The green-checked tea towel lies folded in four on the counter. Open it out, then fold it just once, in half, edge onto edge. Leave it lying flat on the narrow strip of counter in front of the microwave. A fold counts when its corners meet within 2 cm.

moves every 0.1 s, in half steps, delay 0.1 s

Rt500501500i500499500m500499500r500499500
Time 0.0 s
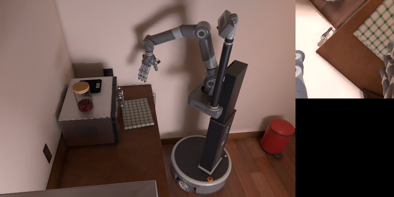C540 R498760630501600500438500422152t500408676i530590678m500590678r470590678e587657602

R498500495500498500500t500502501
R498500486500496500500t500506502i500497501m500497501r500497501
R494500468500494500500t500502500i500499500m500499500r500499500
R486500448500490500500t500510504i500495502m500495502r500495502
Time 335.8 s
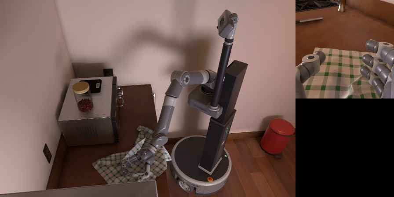C540 R469799425439533428422491562070t500451676i530546678m500544678r470544678e547710538

R496504482495500504500t500512500i500488500m500488500r500488500
R499512493496500503500t500512500i500487500m500488500r500488500
R500514496t500513500i500487500m500488500r500488500
R499520497t500513500i500487500m500488500r500488500
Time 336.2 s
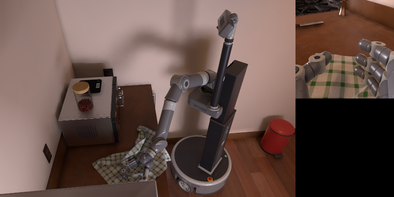C540 R467800420438529427422490562047t500462676i530534678m500532678r470532678e546715536

R499518497t500513500i500487500m500489500r500489500
R501514498t500512500i500494500m500494500r500494500
Rt500506500i500495500m500495500r500495500
Rt500502499i500498499m500498499r500498499
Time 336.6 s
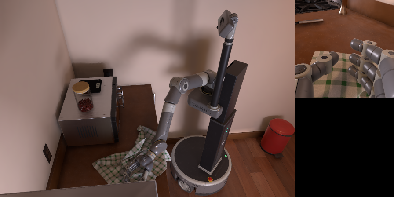C540 R467804419438528427422491562019t500476676i530519679m500519678r470519678e545719535

Rt500505498i500495499m500496499r500496499
Rt500502500i500499500m500499500r500499500
R500500500
R501506503i500501500e502504496
R501510503
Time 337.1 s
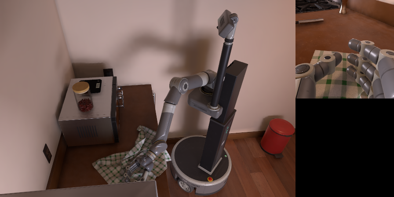C540 R467804419438528427422491562009t500482676i530515678m500515678r470515678e545719535

R502510501
R502508501
R502508501
R499506502
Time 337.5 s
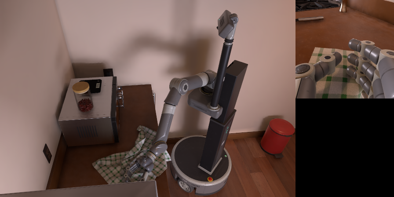C540 R467807419438528427422491562010t500482676i530515678m500515678r470515678e545721534

R499504502
R500504500
hold
R500506500
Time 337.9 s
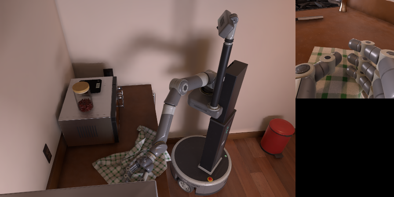C540 R467808419438528427422490562010t500482676i530516678m500515678r470515678e545721534

R500508500
R500500500r500501500
R502500501
hold
hold
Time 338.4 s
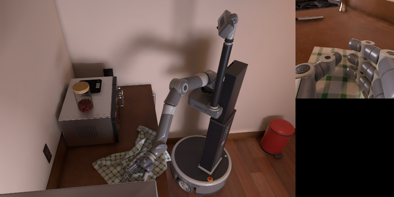C540 R467808419438528427422490562010t500482676i530516678m500515678r470515678e545721534

hold
R500500500
hold
R498502499
R496502495
R491504491
R486504488r500501501
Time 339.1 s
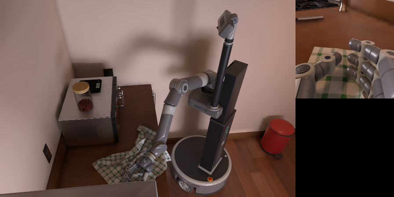C540 R467808419438528427422490562010t500482676i530516678m500515678r470515678e545722534

R482504486
R480504483
R477504479
R475504478
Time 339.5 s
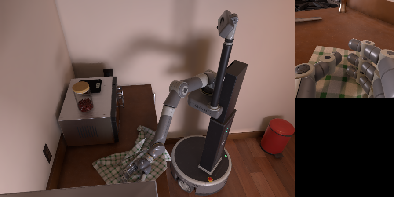C540 R463808416438528427422490562010t500482676i530516678m500515678r470515678e545726532

R475504478
R473504477
R473504477
R473504477
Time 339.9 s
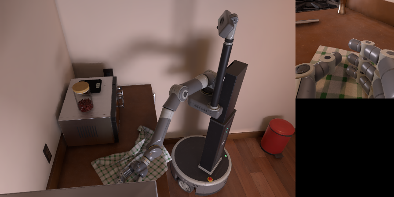C540 R458808411438528427422490562010t500482676i530516678m500515678r470515678e545732530

R473504477
R475504478
R479504480
R481504484497500501500
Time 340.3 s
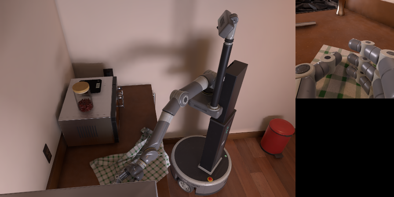C540 R452808406438528427422490562010t500482676i530516678m500515678r470515678e546741527

R483504485
R486504488
R491504491
R496506495
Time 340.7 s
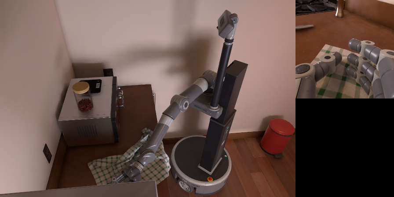C540 R448808403438528427422491562010t500482676i530516678m500515678r470515678e548750525

hold
R498504499
hold
hold
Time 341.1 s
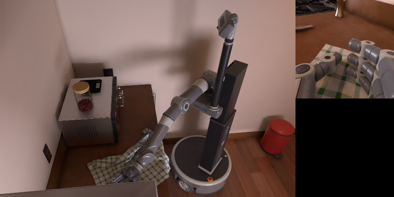C540 R448808402438527427422491562010t500482676i530516678m500515678r470515678e548752525

hold
R502494501503500499500
R504488505507502499500r500502500
R503472511507502499500r500501500
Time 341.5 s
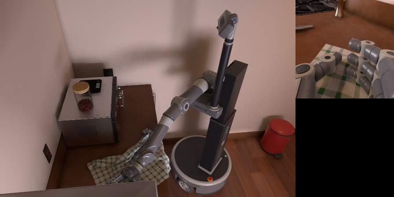C540 R448807402438528427422490562010t500482676i530516678m500515678r470516678e549751525

R505458516505502498500r500500499
R502454521506504497500r500499500
R504460522509504496500
R502460526510504494500
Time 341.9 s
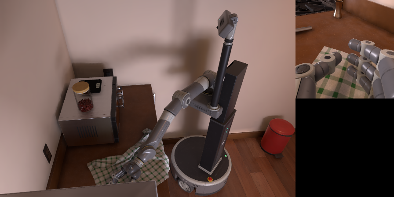C540 R449800405437532430423488563010t500482676i530516678m500515678r470516678e550738524

R499460538512506490500
R496462552513508489500
R491462561515510488500
R486462567516512486500
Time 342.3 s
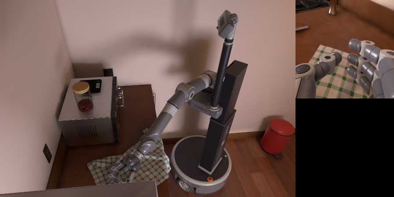C540 R449792414437542435425488565010t500482676i530516678m500515678r470516678e555722525

R483460568517512484500
R484464566516512486500
R484468557513510489500
R487478543511508492500
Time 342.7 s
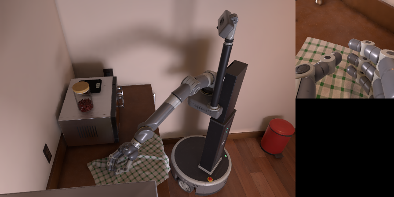C540 R445784428437555446430488570010t500482676i530516678m500515678r470516678e562711524

R492488529507506495500
R498496512504504497500
R500498504503502499500
hold
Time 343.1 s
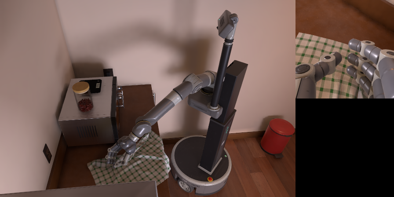C540 R443781436437561451432488572010t500482676i530516678m500515678r470516678e564708524

hold
R496506503499500502500
R494510503495502504500
R488518505491504509500
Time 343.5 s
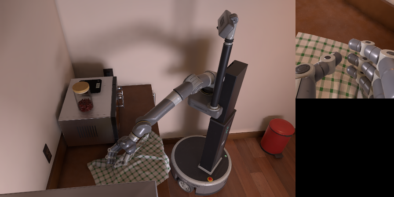C540 R443781435437561452432487572010t500482676i530516678m500515678r470516678e564709524

R486522506486504513500
R480528512485506515500
R478530516485506515500
R479536514485504517500
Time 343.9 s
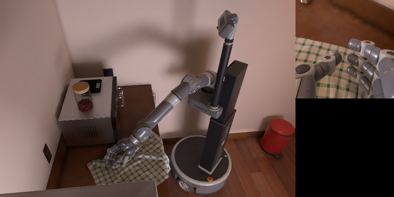C540 R439786437430550449436488576010t500482676i530516678m500515678r470516678e561710526

R479536514485504517500
R485534512486504513500
R489530508490502511500
R491530504494502508500
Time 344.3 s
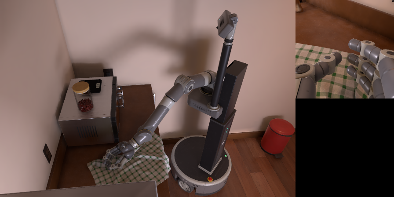C540 R435793440424538448440489579010t500482676i530516678m500515678r470516678e552714531

R489530503495502506500
R492530503495502504500
R495530502495502504500
R497522501
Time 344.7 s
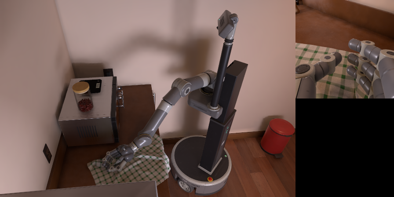C540 R433800441421531447442489581010t500482676i530516678m500515678r470516678e548721531

R498518504499500502500e501516494
hold
hold
hold
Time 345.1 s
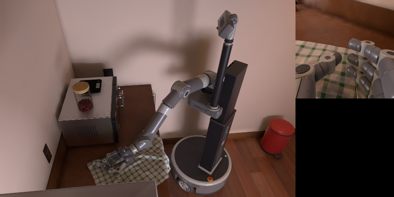C540 R432804442420529447443489581010t500482676i530516678m500515678r470516678e548725530

hold
R501504498
R501506498
R500510500
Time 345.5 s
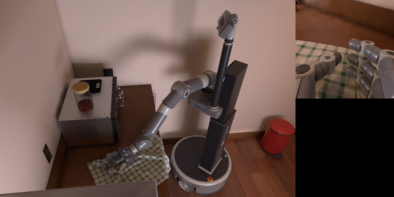C540 R432805441420529447443489581010t500482676i530516678m500515678r470516678e548725530

R499510502
R502508501
R503504499
R503504499
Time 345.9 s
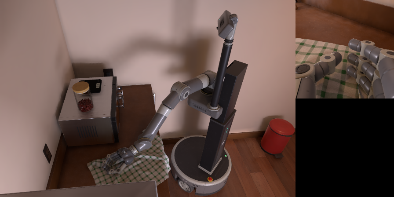C540 R432807441420529447443489581010t500482676i530516678m500515678r470516678e547727530

R500504500
hold
R500502500
R500504500
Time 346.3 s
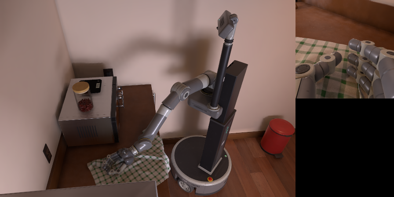C540 R432807441420529447443489581010t500482676i530516678m500515678r470516678e547728530

R500506500
R500508500
R500500500
hold
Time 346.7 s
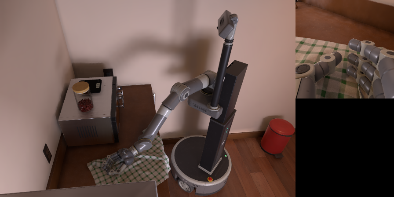C540 R432808441420529447443489581010t500482676i530516678m500515678r470516678e547728530

hold
hold
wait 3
R497502501
R496502500
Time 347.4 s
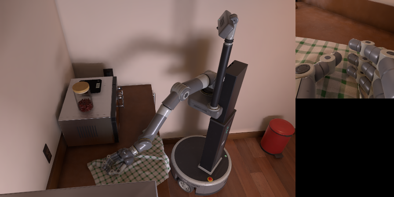C540 R432808441420529447443489581010t500482676i530516678m500515678r470516678e547728530

R491502500
R486504497
R479504496
R477504497
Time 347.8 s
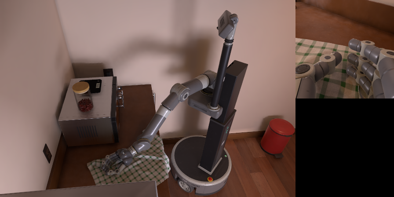C540 R430808441420529447443489581010t500482676i530516678m500515678r470515678e546730530

R472504497r500501500
R471504496
R471504496
R471504496
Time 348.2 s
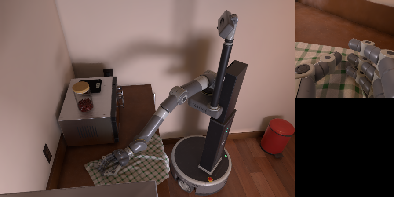C540 R425808440420529447443489581010t500482676i530516678m500515678r470514677e545736530

R469504495
R469504495r500503501
R472504497
R474504498r500503502
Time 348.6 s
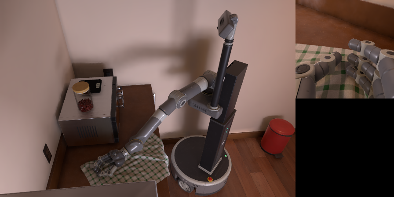C540 R418808438420529447443489581010t500482676i530516678m500515678r470514677e544744530

R477504497r500503502
R481504497r500503502
R488506498
R492504498
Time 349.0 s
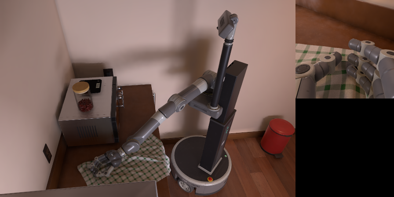C540 R413808438420529447443489581010t500482676i530516678m500515678r470516678e543753530

hold
hold
hold
hold
R501492503
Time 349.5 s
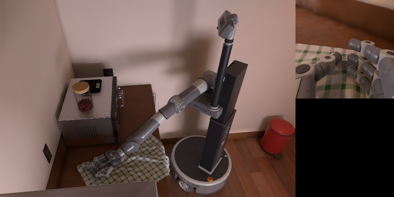C540 R413808437420529447443489581010t500482676i530516678m500515678r470516679e543755530

R503480506501502498500r500501500
R511462510504502497500
R520446510505500494500r500499499
R525442513507498490500
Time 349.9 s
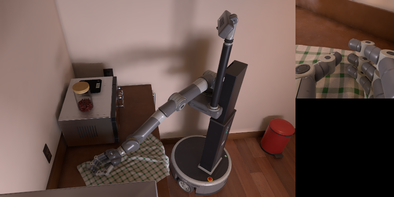C540 R414804439420530448443489581010t500482676i530516678m500515678r470517679e544747530

R528452516508498488500t500498500i500502500m500502500r500500499
R535458520511500488500r500501500
R542462524514500487500t500497500i500503500m500503500r500503500
R552464527515498485500
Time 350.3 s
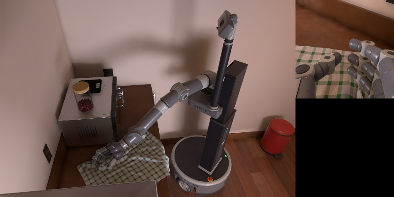C540 R420794442423539450441488580012t500481676i530517678m500516678r470516678e548727530

R561468529518496482500t500497500i500503500m500503500r500503500
R571468537520496479500m500503500r500502500
R583470540521496477500t500497500i500503500m500504500r500503500
R586470542523494478500t500497500
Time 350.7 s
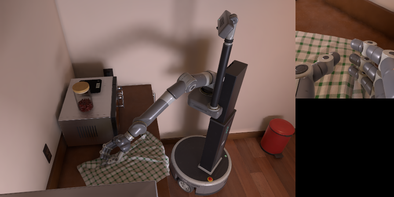C540 R431788447429552452438486577017t500479676i530519678m500519678r470519678e558708530

R584472543524494476500t500497500i500503500m500503500r500503500
R581474544524494474500t500497500i500503500r500503500
R575476546524492476500t500497500i500503500m500503500r500503500
R566482546523492478500t500497500i500503500m500503500r500503500
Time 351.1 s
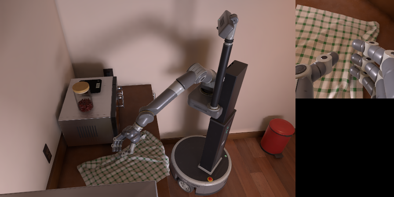C540 R453782457443572460431485571024t500475676i530523678m500523678r470523678e571692531

R559490546523492478500t500497500i500503500m500503500r500503500
R555496546524490479500
R551498553524488479500t500498500i500502500m500502500r500502500
R548500559525486477500
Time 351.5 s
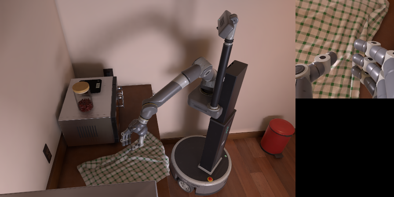C540 R465780466456584468425485565030t500473676i530526678m500526678r470526678e577685534

R546502564526484475500t500498500i500502500m500502500r500502500
R545502566524482474500
R543504569524480476500t500498500i500502500m500502500r500502500
R538504571524480476500
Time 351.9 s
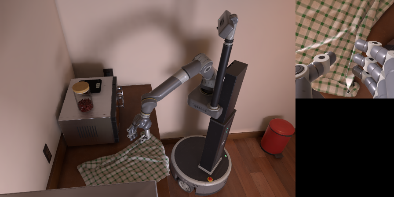C540 R478781481475595482415488551034t500471676i530528678m500528678r470528678e577681539

R531506570521482477500t500498500i500502500m500502500r500502500
R527506561517484480500i500501500r500501500
R523506552514486482500t500498500i500502500r500502500
R517502536509490487500i500501500r500501500
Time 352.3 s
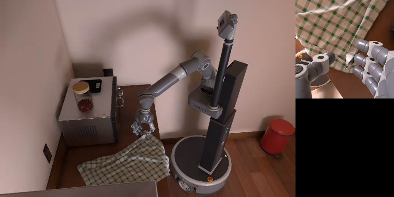C540 R486782495492599493407495537037t500469677i530529678m500530678r470530678e575679543

R510502521507494490500
R504500509
R501500503
hold
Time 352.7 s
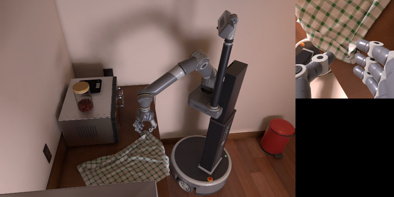C540 R488783501499600498405500532039t500468677i530530678m500530678r470530678e573679544

hold
R499504502500504500500t500503499i500499500m500498500r500499500
R497510505501510498500t500507498i500497499m500497499r500497499
R494518511501518498500t500503499i500499500m500498500r500499500
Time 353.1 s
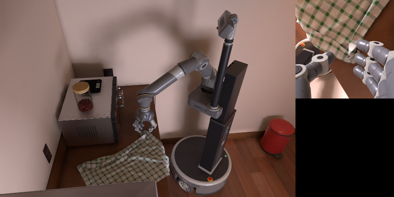C540 R488784501500600499406500534038t500468676i530530678m500529678r470530678e573680544

R493524514500526500500t500505498i500497499m500497499r500497499
R494532517500532500500t500500501i500500501m500499500r500500501
R492534516500534500500t500503500i500498500m500498500r500498500
R489538517499532502500t500501501i500498500m500498500r500498500
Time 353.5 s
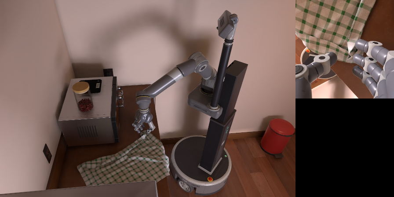C540 R487789504500600499414501551031t500473675i530528678m500527678r470528678e572682542

R489538517499530502500t500502500
R493534514500524500500t500505498i500496499m500497499r500496499
R495530509500518500500t500501500i500499500m500499500r500499500
R497530505500512500500t500504499i500498500m500498500r500498500e498514486
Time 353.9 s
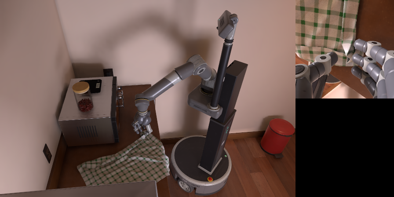C540 R485798508500600499428501570026t500475675i530525678m500525677r470525678e570685540

R498528504500506500500t500498501
R501528503499504502500t500502500m500499500
R502528501499504502500t500498501i500499500r500499500
R502526501500504500500
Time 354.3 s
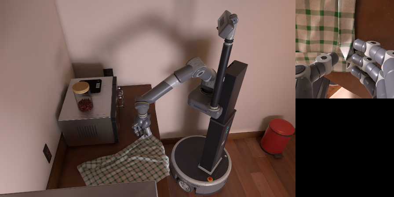C540 R484804509500600499432501574024t500476675i530524678m500523678r470524678e569688537

R499524502
R499518502500502500500
R501510503
hold
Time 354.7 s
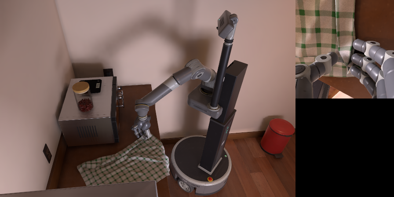C540 R484809509500600499434501575025t500475676i530524678m500523678r470524678e567690536

hold
R500500500
hold
Rt500503500i500497500m500497500r500497500
Rt500502499i500499500m500499500r500499500
R502502501t500505499i500498500m500498500r500498500
R502504501t500504500i500496500m500496500r500496500
hold
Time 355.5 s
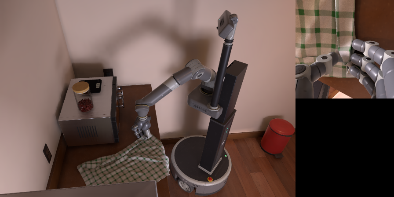C540 R485809509500600499434501575022t500477675i530522678m500522678r470522678e567690536

R500502500t500503501i500496501m500496501r500496501
R500502500t500504500i500496500m500496500r500496500
R500502500t500504500i500495500m500495500r500496500
R500502500t500505500i500495500m500495500r500495500
